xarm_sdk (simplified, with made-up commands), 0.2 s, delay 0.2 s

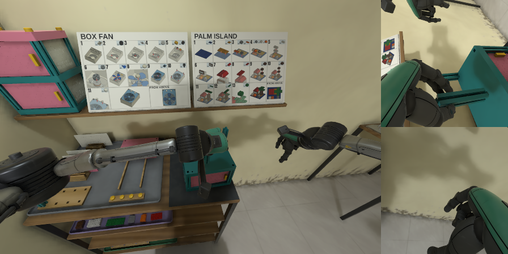R 439 -436 992, 3 6 -100, 92 -39 0, 44, tips 15 6 125, 15 87 125, 6 43 75, -10 40 66, -21 39 60. L 420 -111 1074, 63 11 -77, -16 99 1, 15, tips 15 -31 124, 24 -61 125, 7 -61 125, -10 -42 56, -22 -41 51. Base. Head -6 36. Camera 101 -10 1426, 79 -9 -61, -11 -99 0
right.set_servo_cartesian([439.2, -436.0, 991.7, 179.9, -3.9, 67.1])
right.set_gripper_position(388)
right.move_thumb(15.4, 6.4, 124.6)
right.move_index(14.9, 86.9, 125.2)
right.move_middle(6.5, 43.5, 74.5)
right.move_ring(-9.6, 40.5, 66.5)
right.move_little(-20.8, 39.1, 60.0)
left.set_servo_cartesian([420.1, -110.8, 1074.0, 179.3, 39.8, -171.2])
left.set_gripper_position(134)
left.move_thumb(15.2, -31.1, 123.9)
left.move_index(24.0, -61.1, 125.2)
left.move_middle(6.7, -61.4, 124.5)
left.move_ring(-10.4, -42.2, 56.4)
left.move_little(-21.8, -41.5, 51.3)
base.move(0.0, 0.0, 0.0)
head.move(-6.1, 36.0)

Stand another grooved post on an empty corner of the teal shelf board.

right.set_servo_cartesian([439.2, -436.0, 991.9, 179.9, -4.0, 67.2])
right.set_gripper_position(391)
right.move_thumb(15.3, 6.4, 124.6)
right.move_index(14.8, 87.5, 125.3)
right.move_middle(6.5, 43.5, 74.6)
right.move_ring(-9.7, 40.6, 66.5)
right.move_little(-20.7, 39.1, 60.0)
left.set_servo_cartesian([414.5, -197.0, 1064.8, 180.0, 39.9, -175.9])
left.set_gripper_position(5)
left.move_thumb(16.1, -42.2, 120.6)
left.move_index(22.9, -54.6, 123.2)
left.move_middle(6.3, -56.9, 122.7)
left.move_ring(-10.6, -42.4, 56.1)
left.move_little(-21.1, -40.6, 52.0)
